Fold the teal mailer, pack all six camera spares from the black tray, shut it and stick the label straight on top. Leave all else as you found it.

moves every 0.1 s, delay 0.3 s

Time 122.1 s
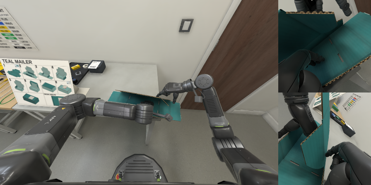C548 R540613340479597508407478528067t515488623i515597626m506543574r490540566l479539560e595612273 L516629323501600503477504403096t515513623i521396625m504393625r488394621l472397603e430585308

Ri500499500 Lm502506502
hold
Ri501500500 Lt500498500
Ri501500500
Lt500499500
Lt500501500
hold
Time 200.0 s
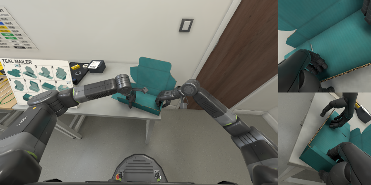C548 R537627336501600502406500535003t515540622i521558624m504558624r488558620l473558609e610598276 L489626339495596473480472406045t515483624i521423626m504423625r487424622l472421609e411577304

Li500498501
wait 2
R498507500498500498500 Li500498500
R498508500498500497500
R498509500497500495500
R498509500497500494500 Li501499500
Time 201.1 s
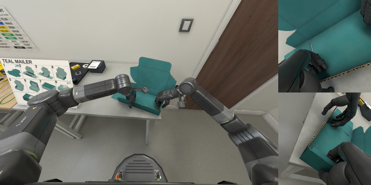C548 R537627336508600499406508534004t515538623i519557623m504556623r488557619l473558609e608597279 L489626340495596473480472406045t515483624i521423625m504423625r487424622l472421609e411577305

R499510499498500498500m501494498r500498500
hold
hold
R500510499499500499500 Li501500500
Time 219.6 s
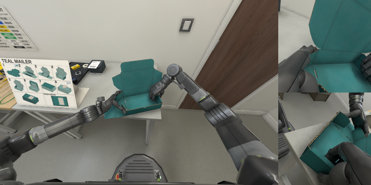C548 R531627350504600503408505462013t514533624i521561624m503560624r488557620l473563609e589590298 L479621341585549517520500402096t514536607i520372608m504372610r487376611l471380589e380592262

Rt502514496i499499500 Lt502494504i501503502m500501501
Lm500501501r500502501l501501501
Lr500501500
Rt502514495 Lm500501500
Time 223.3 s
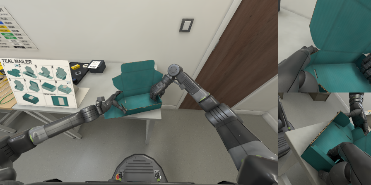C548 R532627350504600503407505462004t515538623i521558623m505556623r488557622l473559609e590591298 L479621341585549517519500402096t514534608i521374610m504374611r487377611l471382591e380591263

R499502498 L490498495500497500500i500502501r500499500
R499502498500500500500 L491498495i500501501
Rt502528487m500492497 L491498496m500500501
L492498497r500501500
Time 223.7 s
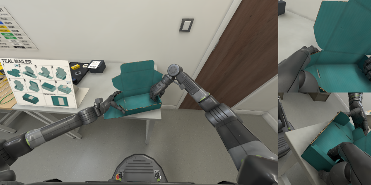C548 R531627350504600503408504462004t515539623i521559624m505557623r488557622l473559609e589591298 L476621340584550521523501403096t515530611i521375610m504374611r487378611l471382591e378592259

L494498497t500499501i500501501m500501501l500501501
L494498497t500497502i500502501m500502501
L495498498t500503499i500500501m500502502r500501501l500502502
L496498498t500498502i500505504m500507505r500506505l500506505
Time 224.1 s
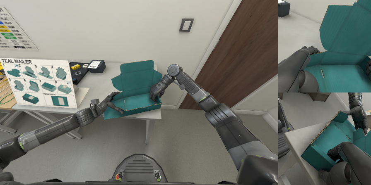C548 R531627350503600503407504462004t515540623i521559624m504557623r488557622l473559609e589591298 L472621338584549522525500403096t515528613i521376611m504374612r487377611l471382591e376590256

L497498499t500493505i500510508m500511509r500510508l500511509
L498498499t500490506i500511508m500511508r500511508l500511508
L498499499t500492505i500498498m500512507r500512506l501510507
Lt500495503m500513505r500513503l501509505
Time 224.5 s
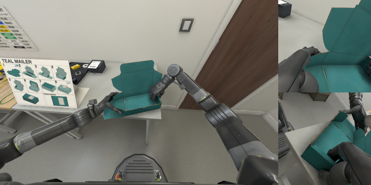C548 R531627350503600503407504462003t515540623i521559624m504557624r488557622l473559609e589591298 L470620338584549522525500403096t515527614i521379614m504379616r487381614l472386595e375588254

L500499499t500495503m500501500r500513501l501507504
Rt502527486m500491495 Lt500501499i500504503m500499499r500497499l500496498
Lt500502498i500507505m500499499r500492499
Lt500501498i500509506m500503502r500497500
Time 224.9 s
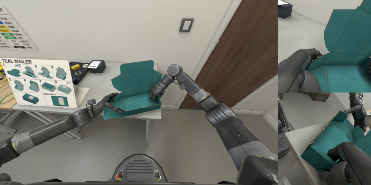C548 R531627350503600503407504462003t515540623i521559624m504557624r488557622l473559609e590591298 L469620338584549522525500403096t515518620i521380615m504392624r487397621l472400604e375587254

Lt500496501i500508505m500506503r500503501l500501501
hold
Lr500502501
Lt500497501i500504501m500505500l500502501
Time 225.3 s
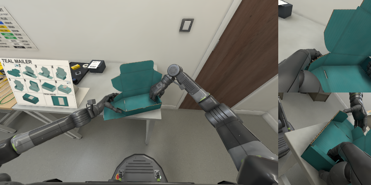C548 R531627350503600503408504462003t515540623i521559624m503557623r488557622l473559609e590591298 L469620337584549522525500403096t515518619i521387620m504391624r487394621l472395602e374587254

Lt500497501i500504501
hold
Lt501498501i500502501
Lt501498501
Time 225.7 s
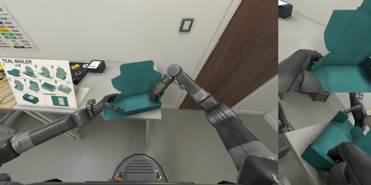C548 R531627350503600503408504462003t515540623i521559624m503557623r488557622l473559609e590591298 L469620338584549522525500403096t514514621i521391622m504395625r487397622l472399604e375587254

Li500503502m500503501
Ll500501501
Lt500498501i500504502m500504501
hold
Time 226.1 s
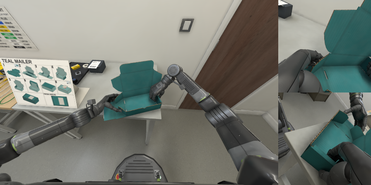C548 R531627350503600503408504462003t515540623i521559624m503557623r488557622l473559609e590591298 L469620338584549522525500403096t515513622i521392622m504396625r487397622l472399604e375587254

Lt500497501m500503500
hold
Li501503501l500501500
Lt499494502i500509502m500508500l500502501
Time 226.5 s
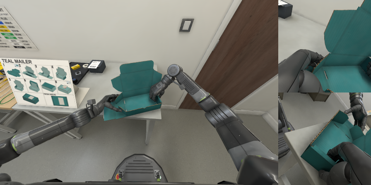C548 R531627350503600503408504462003t515540623i521559624m503557623r488557622l473559609e590591298 L469620338584549522525500403096t515512622i521393624m504398626r487397622l472401605e375587254

Lt499493503l500504502
hold
Rt502527487m501490495r500495498 Lt501493502i500506501m500504500l500503501
Li500506501
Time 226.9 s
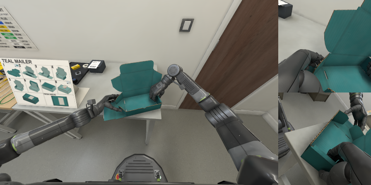C548 R531627350503600503408504462003t515540623i521559624m503557623r488557622l473559609e590591298 L469620338584549522525500403096t515509623i521395624m504401626r487397622l473404606e375587254

hold
L502499499m500502500l500501500
hold
hold
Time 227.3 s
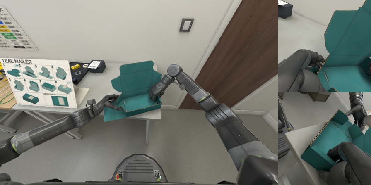C548 R531627350503600503408504462003t514540623i521559624m503557623r487556621l473559609e590591298 L469620338584549522525500403083t514502626i521401625m504408626r487397622l473407608e375587254

L502499499t501497501
hold
L502499498
hold
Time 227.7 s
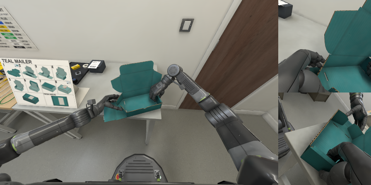C548 R531627350503600503408504462004t514540623i521559624m503557623r487556621l473559609e590591298 L469620337584549522525500403082t514502626i521402625m504409626r487397622l473408608e375587254

hold
hold
L502499499
hold
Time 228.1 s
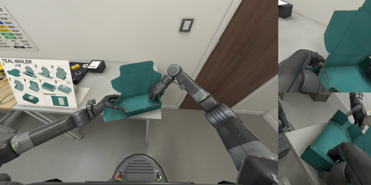C548 R531627350503600503408504462004t514540623i521559624m503557623r487556621l473559609e590591298 L469620337584549522525500403080t515500626i520402625m504409626r487397622l473408608e375587254

hold
L502499499500500500500
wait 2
L502499499
L503499499
L503499498500500500500
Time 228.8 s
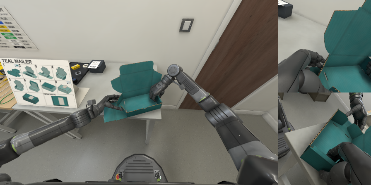C548 R531627350504600503408504462004t514539623i521558624m503557623r487556621l473559609e590591298 L469620337584549522525500403079t515500626i520402625m504409626r487397622l473408608e375588254

hold
Rt501527486i499489496m501489494
hold
L502499499
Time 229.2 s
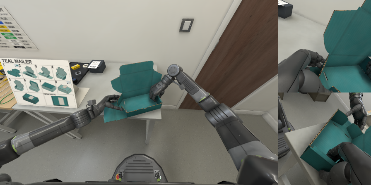C548 R531627350504600503408504462004t514539623i521558624m503557623r487556621l473559609e590591298 L470620337584549523526500403079t515500626i520402625m504410626r487397622l473408608e375588254

hold
R501502500
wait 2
L502499499500499500500
L502499498
L501499497
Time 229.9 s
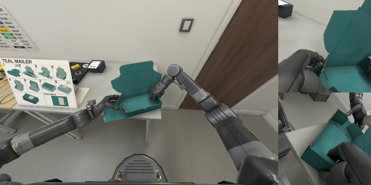C548 R531627350504600503408504462003t514539623i520558624m503557623r487556621l473559609e590591298 L470619337584549523526500403079t515499626i520402625m504410626r487397622l473408608e375588254

L501499497500499500500
L501499497
L502499497500499500500
L501500497500499501500
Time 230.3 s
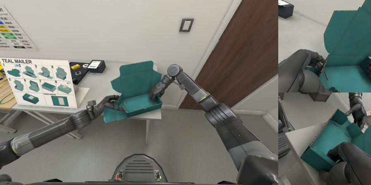C548 R531627350503600503408504462004t513539623i520558624m503557623r487556621l473559609e590591298 L470619336584549524527500404079t515500626i520402625m504410626r487397622l473408608e375589253

Rt503527487i500491497 L502500497
L502499497500499500500
L502499497
L501499497500499500500
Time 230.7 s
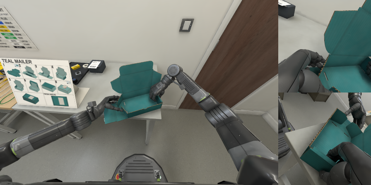C548 R531627350503600503408504462004t513539623i520558624m503557623r487557621l473559609e590591298 L470620335583550525529500404079t515500626i520402625m504410626r487397622l473408608e375589252

L501499497500499500500
hold
hold
hold
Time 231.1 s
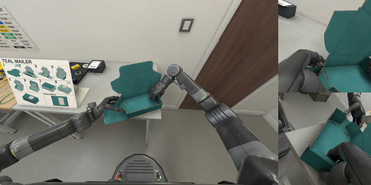C548 R531627350503600503408504462004t513539623i520558624m503557623r487557621l473559609e590591298 L470619334583549526530500405079t515499626i520402626m504410626r487397622l473408608e375590251

L502499500
L503499500
L504499500500500501500
L505499499
L506499499
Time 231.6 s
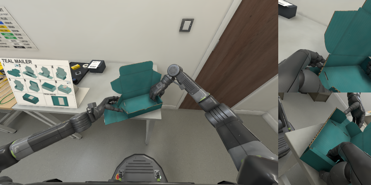C548 R531627350503600503408504462004t513539623i520558624m503557623r487557621l473559609e590591298 L470619334583549526530500405079t515499626i520402626m504410626r487397622l473408608e375590251

L506500500
Rr501494498 L506499500i501503501
L505499500500500501500t500498500i501504501
L505499500t500497500m500501499
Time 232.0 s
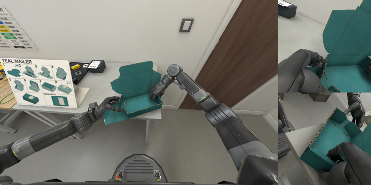C548 R531627350504600503408504462004t513539623i520558624m503557623r487557621l473559609e590591298 L471619334582550527531500405078t515499626i520403626m504410626r487397622l473408608e376591252

L505499500t500496500i501505500
L505499500m500502500l500500501
Lt501496500i501506500l500501501
Lt501496500i501506501m500502500l500502501
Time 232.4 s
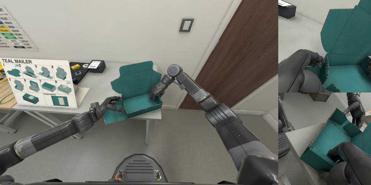C548 R531627350504600503408504462004t513539623i520558624m503557623r487557622l473559609e590591298 L472619334582551527531500405075t514497626i520403626m504411625r487397622l473408608e377592253

Rr501496498 Lt501496500i501506501m500502500l500503501
Lm500502500
Lt501497500i500505500m500502500
Rm502489494r501495498 Lm500502500l500501500
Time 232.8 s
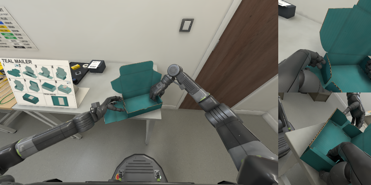C548 R531627350504600503408504462004t514539623i520558624m503557623r487556621l473559609e590591298 L473619334582551527531500405068t514493626i521408626m504413625r487397622l473410609e377592253

Lt501497500
Lt501497499i500503500m500502500
L503499500500499500500t501497499m500502500
L505499500500498501500t501497499i501504500m500503500
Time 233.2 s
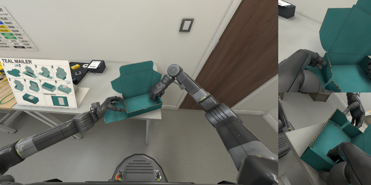C548 R531627350504600503408504462004t514539623i520558624m504557623r488557621l473559609e590591298 L473619334582551527531500405064t514492626i520411626m504415625r487397622l473412609e377592253

L507499500500496501500t501495500i501505500
L508500500500495501500t501494500i501507500e508509505
L509500500499496501500e509510506
L509499501499497501500t501497499m500499500e509510506
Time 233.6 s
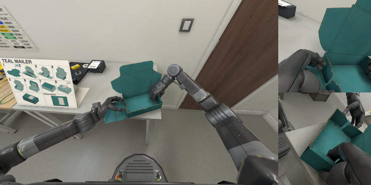C548 R531627350504600503408504462004t514539623i520558624m505557623r488556621l473559609e590591298 L474619334581551529533501406058t515489625i521414626m504418625r487397622l473412609e378594253

L509499501500497501500t500499499i500500499m500498500e509510505
L508499501500498501500t500502499i500498499e507507505
L507499501500499501500t500504500r500499500
L506499501499499502500t500504500i500498500m500499500
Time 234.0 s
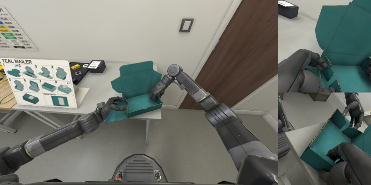C548 R531627350504600503408504462004t514539623i520558624m505557623r488556621l473559609e589591298 L477620335579552533538500408051t515484624i521419626m504417625r487397622l473412609e382598255

L506499501t501504500
L506500501m500499500r500499500
L505500501500499501500t501503500i500499500
L504500501
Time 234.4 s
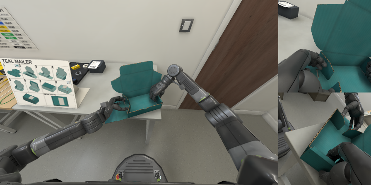C548 R531627350504600503408504462004t514539623i520558624m505557623r488556621l473559609e589591298 L479620335577554533539500408056t514487624i521417625m504416625r487396622l473412609e384600257

L503499501r500499500
hold
Rt504527487m500490495
Lt500501500r500499500
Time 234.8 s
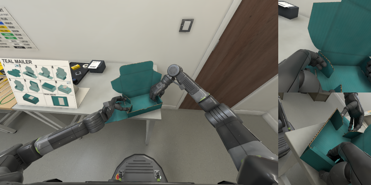C548 R531627350504600503408504462004t514539623i520558624m505557623r488556621l473559609e589591298 L481620336576555534540501408058t515489624i521416625m504416625r487395622l473412609e385602259

hold
Li500499500
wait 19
L496497499499501501500t500502500m500499500
L490495498499503501500i501498500r500506500
L488491497500503501500t500503500m500499500r500511501l500499500
L490489496500504502500m500499500r500515501
L497483496500504505500i500498500r500511500
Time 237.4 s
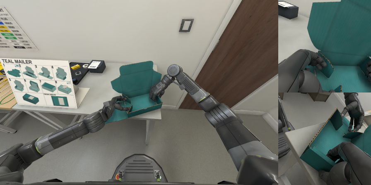C548 R531627350503600503408504462004t514539623i520558624m505557623r488556621l473559609e589591298 L480619336576556533539500408059t515490624i520416625m504415625r487393622l473412609e383599258

L503477497500504508500t501502500r500508499
L509470496501504512500r500505499
L511466496501504515500e508488533
L512467496502503516500e512489536
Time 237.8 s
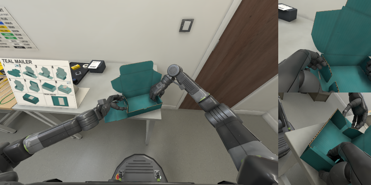C548 R531627350504600503408504462004t515539623i520558624m505557623r488556621l473559609e589591298 L477614334575559529535502406063t514492624i521414625m504414625r487409623l473411609e380593260

L510473496501503514500
L507483497501502509500
hold
hold
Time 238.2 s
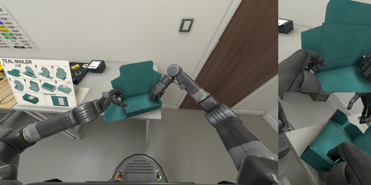C548 R531627350503600503408504462004t515539623i520558624m505557623r488556621l473559609e589591298 L480604333565571527530508405064t515493624i521414625m504414625r487413622l473411609e383590270

hold
hold
hold
L499500499
hold
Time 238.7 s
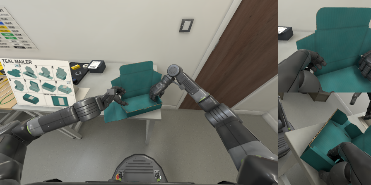C548 R531627350503600503408504462004t515539623i520558624m505557623r488556621l473559609e589591298 L481600333560575526527511404064t515493624i521414625m504414625r487413622l473411609e385589275

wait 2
Lt504497501i500497500m500499500
Lt531480499i501488499m500488502r500496500
Lt552456486i503463489m500471501r499483500l497493497
Lt549435468i505453478m500451490r497465493l493483492
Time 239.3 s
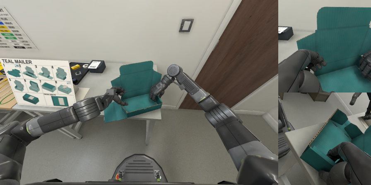C548 R531627350503600503408504462004t515539623i520558624m505557623r488556621l473559609e589591298 L481601332560575526527511404064t515493624i521413625m504414625r487413622l473411609e385589275

Lt517428455i504461475m500453481r496453480l490472482
Lt487443462i503479483m500466478r496461476l491475480
Lt481468478m500483485
L500499500t491490493i499502502m500496497
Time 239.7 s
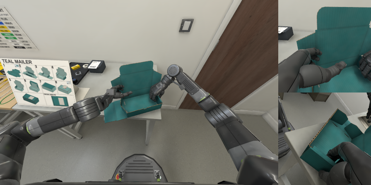C548 R531627350503600503408504462004t515539623i520558624m505557623r488556621l473559609e589591298 L481601332560575526527511404048t576428595i525365606m504365618r484377615l466394601e385589275

Lt498506505i493524520m500517512r500507507l499500500
Lt495521513i490555529m500571517r502547523l501518513
Lt485535513i493579522m501599484r506590505l510561513
Lt472543503i498570506m502579456r507588464l516578483
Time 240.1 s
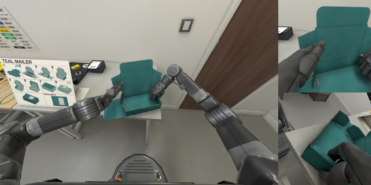C548 R531627350503600503408504462004t515539623i520559624m505557623r488555621l473559609e589591298 L481601333560575526527511404027t559397574i526360601m504351606r482356598l461379587e385589275

Lt470538494i501540497m502534455r505552447l513557460
Lt479525493r502514463l509521462
Lt491510497i500502499m501501493
Lt493505496i499497501l501500495
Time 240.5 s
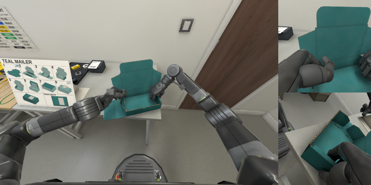C548 R531627350503600503408504462004t515539623i520559624m505557623r488555621l473559609e589591298 L481601333560575526527511404000t537437587i517445627m505454588r489455590l471454588e385589275

L505498500501501502500
L513496501502503505500t493504497
L522494502503504508500t493503496i499495502
L528493503505506511500t493504497
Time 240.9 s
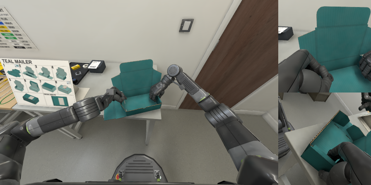C548 R531627350503600503408504462004t515539623i520559624m505557623r488555621l473559609e589591298 L481601333560575526527511404000t530451586i519460622m507456575r490460567l477461560e385589275

L531494504506507513500t493503496i499495502
L534494504507507514500t493504497e537498535
L536495503507507514500t493503496e539496534
L537495502507507513500e540495531
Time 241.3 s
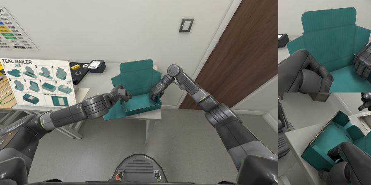C548 R531627350503600503408504462004t515539623i520559624m505557623r488555621l473559609e589591298 L491599334551582527517521404000t530451586i519460622m507457575r490460567l478461560e396591286

L537497502507507513500t497501497i500498501e540494527
L537498501508507512500t499501498
L538501500508508512500t499500498i500498501
L539504500509508512500t499500498
